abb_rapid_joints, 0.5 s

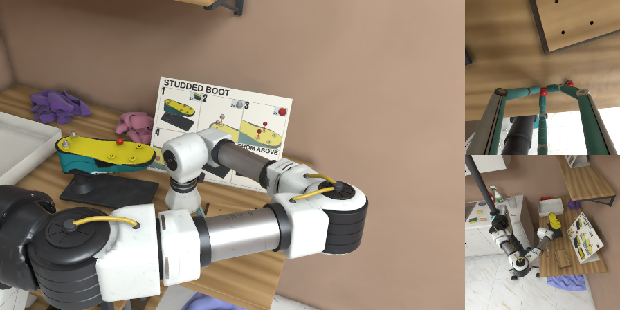R joints 95 61 -103 120 -96 79 8, 404 -210 28, 0 0 -100, -62 -79 0, 14, tips 0 -11 199, 13 8 199, -12 7 199. Torso joints 308. Camera -238 -471 840, 78 19 -60, 29 -95 8
MoveAbsJ [95.0,60.8,-103.4,119.9,-96.0,79.2,7.8], vmax, fine, tool0;
g_MoveTo 13.7;
Set_thumb [0.0,-11.3,198.5];
Set_index [12.8,7.8,199.0];
Set_middle [-11.7,6.8,199.2];
Set_torso [308.3];

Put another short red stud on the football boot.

MoveAbsJ [97.8,61.0,-104.5,120.5,-94.4,79.7,7.8], vmax, fine, tool0;
g_MoveTo 0.3;
Set_thumb [0.0,2.7,193.6];
Set_index [-7.0,-4.3,190.3];
Set_middle [8.0,-4.7,190.5];
Set_torso [304.3];
